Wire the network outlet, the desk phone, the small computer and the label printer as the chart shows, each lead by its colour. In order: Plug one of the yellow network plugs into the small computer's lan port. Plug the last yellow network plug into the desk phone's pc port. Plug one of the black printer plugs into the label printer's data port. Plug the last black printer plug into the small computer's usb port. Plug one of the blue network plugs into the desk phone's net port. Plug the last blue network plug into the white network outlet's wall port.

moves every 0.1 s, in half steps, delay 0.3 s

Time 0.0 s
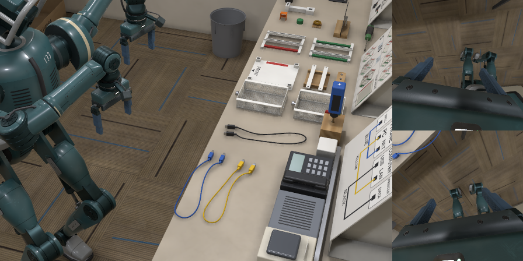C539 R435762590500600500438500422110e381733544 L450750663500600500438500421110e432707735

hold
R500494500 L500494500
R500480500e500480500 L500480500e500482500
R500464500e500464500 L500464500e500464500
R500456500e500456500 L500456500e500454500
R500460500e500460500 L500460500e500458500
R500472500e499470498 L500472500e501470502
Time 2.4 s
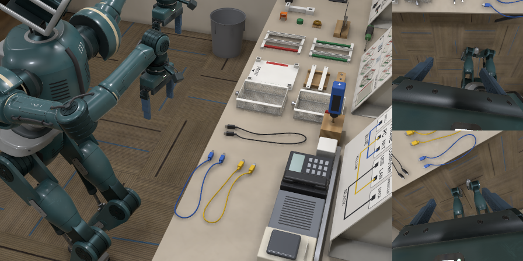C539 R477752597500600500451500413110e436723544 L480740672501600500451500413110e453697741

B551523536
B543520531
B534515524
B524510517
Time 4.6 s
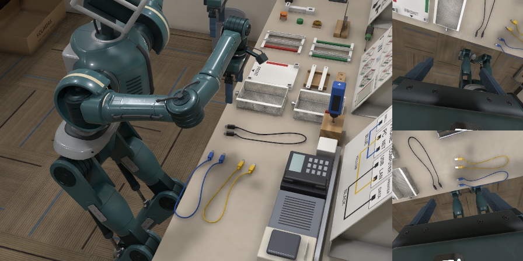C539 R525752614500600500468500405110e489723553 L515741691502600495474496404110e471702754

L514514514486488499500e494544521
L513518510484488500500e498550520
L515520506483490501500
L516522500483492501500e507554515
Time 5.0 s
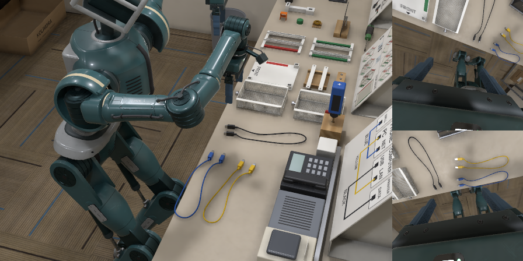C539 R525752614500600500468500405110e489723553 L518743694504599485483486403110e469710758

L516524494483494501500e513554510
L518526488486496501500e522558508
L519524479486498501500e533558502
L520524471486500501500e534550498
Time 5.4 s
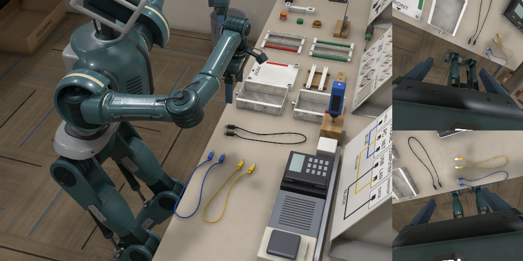C539 R525752614500600500468500405110e489723553 L521747695505596473489474404110e470722761

L521522462488502502500e543546493
L518518456490506500500
L517516452494508499500
Re498500501 L518514449497508497500e553522477
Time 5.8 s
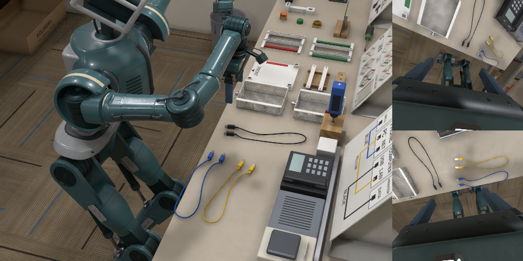C539 R525752614500600500468500405110e489723553 L525752691504593464491465407110e475730762

Re499500498 L515510446500510497500e554508474
L515504443502510496500e555498470
Re499498498 L514504444505510493500e554492468
L510504450509510492500e547484466
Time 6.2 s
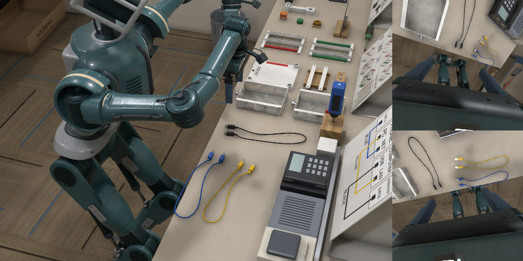C539 R525752614500600500468500405110e489723553 L529756681502591460486460409110e489737757

L509500454511510491500e544474466
L510498458512508490500e540470467
L509496464514506489500e534466469
L511496470515506487500e527458473
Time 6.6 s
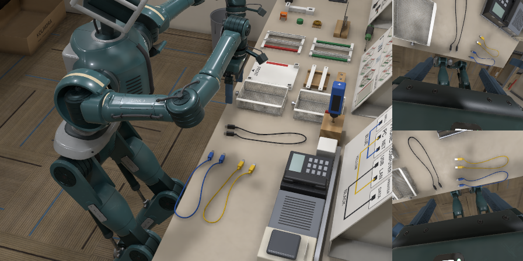C539 R525753614500600500468500405110e489723553 L532756669503593464477466409110e500734750

L511494475515504487500e523456471
L510494481515504487500e516458476
L510494487514502489500e511460478
L512492490513500487500e506460482
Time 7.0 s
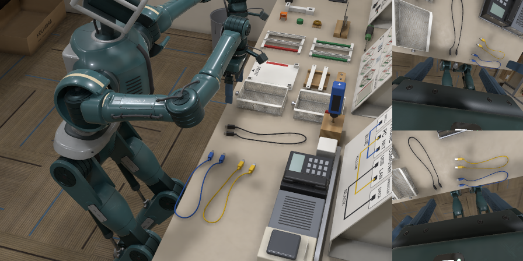C539 R525752614500600500468500405110e489722553 L534756662510596474470478407110e506726743

L511492494511500488500e503464482
L509494495512500490500e503466485
L509494498511498491500e501470486
L509494498506498492500e500478490
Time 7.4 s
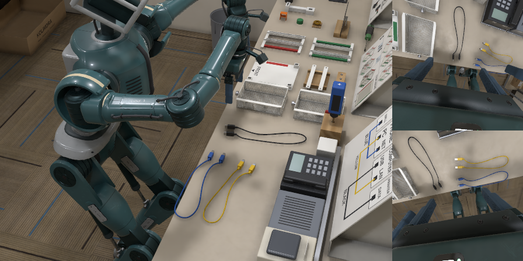C539 R525752614500600500468500405110e489723553 L536754660518597484468490406110e508718739

L506496501505500493500e498486494
L504498502e499490496
L503498500502500499500
hold
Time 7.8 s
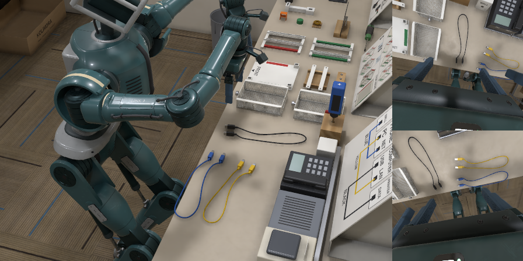C539 R525753614500600500468500405110e489723553 L538753659524597490468498405110e508713736

hold
hold
R497506474509498492460e483506457 L501526470501478504460
R495514447518496485460e463524411 L504554442502454509460
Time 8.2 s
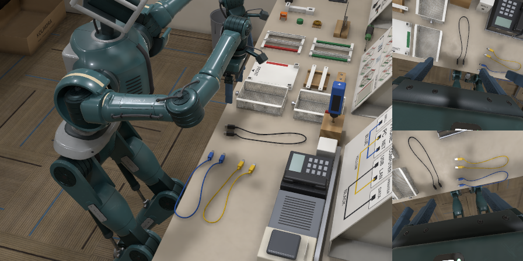C539 R525753614500600500468500405110e489723553 L539753659525596492468500405110e508712736

R493520428524494482460 L505568421502444512460
R494518433524494482460 L503566422500444510460
R493516438524494482460 L504566427498444510460
R493516435524494482460 L506566425498444510460
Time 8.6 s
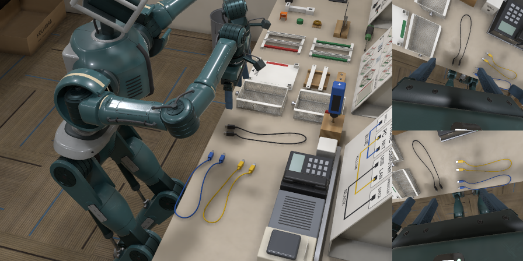C539 R524755605508599511471513405091e483727539 L539762649521598498494500400090e516709725

R494518433524494482460 L506566422498444510460
R495518434524494482466 L506564422496446508467e526516409
R493516435524494482500 L506564422494446508500e519522414
R493516435524494482500 L507566421492444509500e516530419
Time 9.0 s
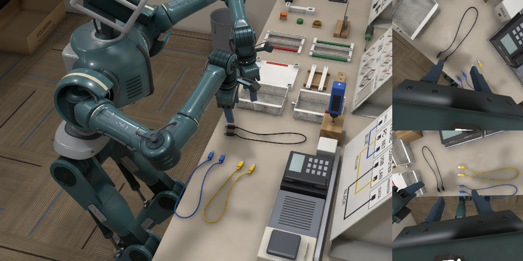C539 R523758592520594529478533408055e470737522 L541776634513599505534500406054e524711705

R493514435523494481500 L506566422492444509500e514540423
R492514437523494481500 L506566422492444506500e510542427
R490514435523494484500 L505564431492448506500e506544435
R490514435523494484500 L504564442492454506500e503544448
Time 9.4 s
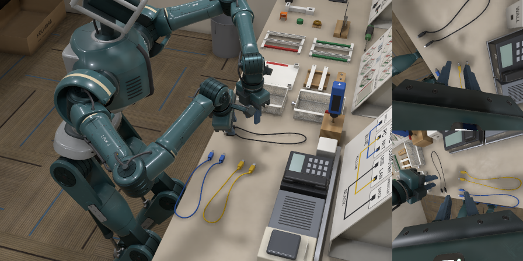C539 R522762578530584546488551415030e452746510 L542789617504600504568500427030e528717687

R493512435524494482500 L504572461495470504500e502546462
R493512441523496484500 L502578477e501544473
R497508461514498489500 L502554490e500528484
R499504486
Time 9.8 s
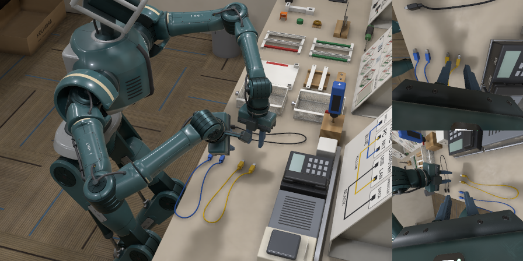C539 R520764566536572559497564423030e439751505 L543801606499600501587501451030e529724677

hold
hold
R500500500
L500500500
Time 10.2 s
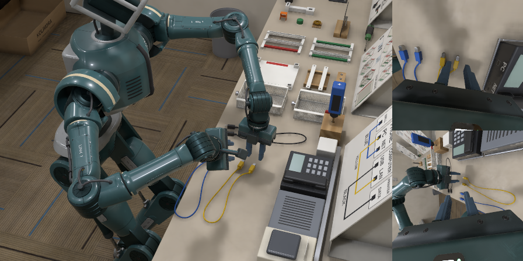C539 R520766559540564566503571429030e429753504 L544810604499600501588501452030e530730673

L498514501
L497538500
L497552500
L499550498499498498500
L499538498
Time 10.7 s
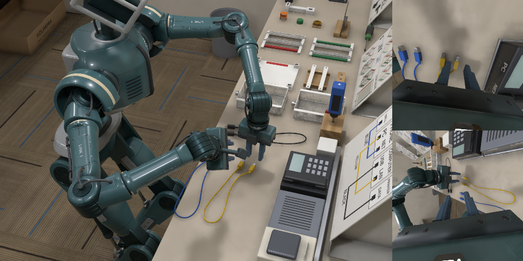C539 R520766559540564565503571429030e429753504 L543814604500600501588501452030e530732673

L500522500
L500510500
hold
hold
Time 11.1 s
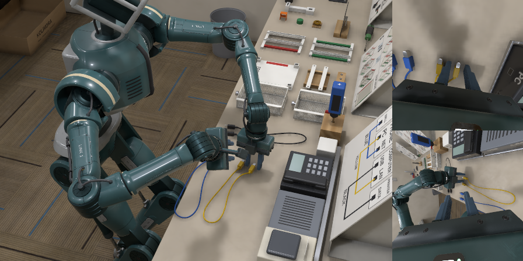C539 R520766559540564565502571429030e429753504 L543822604500600500588500453030e530737671

L500500500500500500470
hold
hold
hold
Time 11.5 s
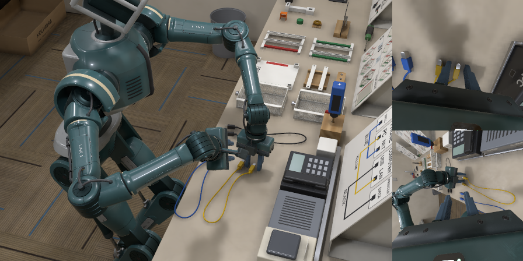C539 R520766559540564565503571429030e429753504 L543822604500600500588500453030e530737671

hold
hold
hold
hold
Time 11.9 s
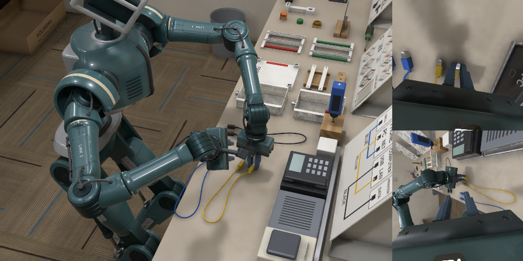C539 R520766559540564565503571429030e429753504 L543822604500600500588500453012e530737671

L500456500
L502414499500502500500
L502402499495508497500
L499424498488518495500
L500448497480528488500
R502502506 L502466493473536483500
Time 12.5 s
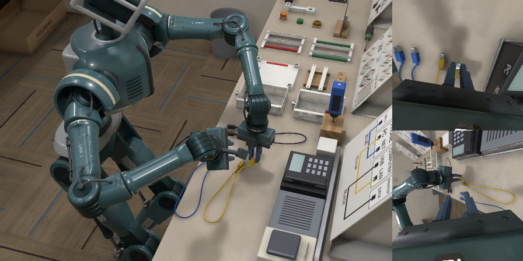C539 R520765559540564565503571429030e429753504 L543809603501600499587498451012e530730674

R512514534 L501476494470542483500
R525528565 L501476494470542483500e501494561
R532534583 L501474494470542483500e499494558
R533534584 L498474494470542483500e499506558
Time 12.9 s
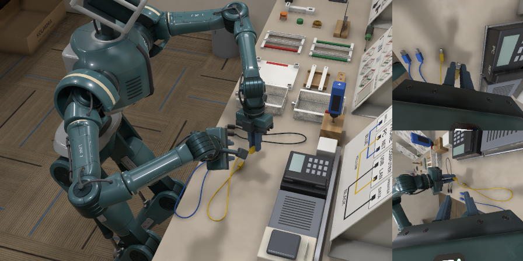C539 R520766560540564565502571429030e429753504 L543801603509598483575482436012e530726682

R532532583500500500500 L498472494470542483500e497514559
R529532582 L496474495470540483500
R531534581 L495472494470540483500
R530530577 L495470494470542483500
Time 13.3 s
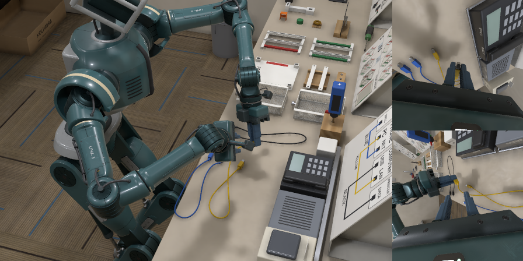C539 R527774579540564566502571429030e442759508 L543795601512589457545456422012e530726698

R518520550 L496472495470542483500
L495476497470538483500
R500500500 L497484497483524488500
L499494498493510495500
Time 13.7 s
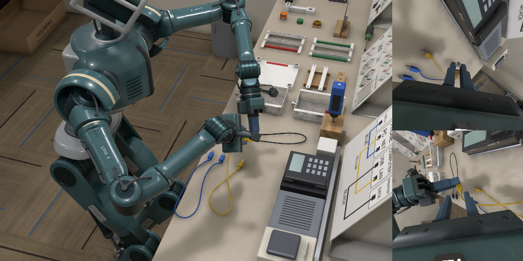C539 R532779594539564566503571429030e451762513 L542789600508578438518438424012e529730706

hold
hold
R500500500
hold
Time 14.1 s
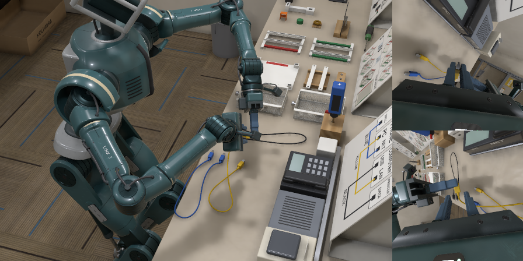C539 R532780594540564566502571429030e453763514 L542787600503571429503429429012e527734712

hold
L498500501
hold
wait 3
R506512513501498502503
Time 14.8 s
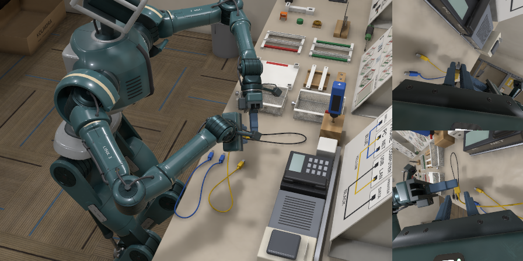C539 R532780594540564566502571429030e453763514 L541787600503571430503429429012e527734712

R513524525500496503500
R517532533500498503497e525508518
R516528531
R512520521500500500500 L499500498
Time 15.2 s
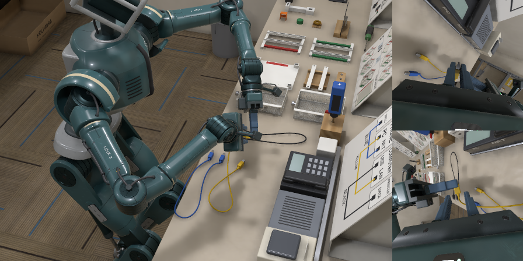C539 R533781596539564566503571430033e453763515 L541787600503571430503429429012e527734712

R507512512
R504506505
hold
hold
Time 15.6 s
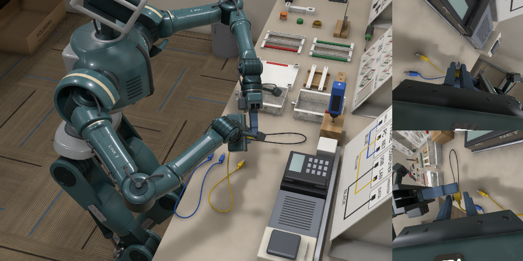C539 R536786602538565566503571429028e458765519 L541787600503571430503429429012e527734712

R499500498500500500472
hold
hold
hold
hold
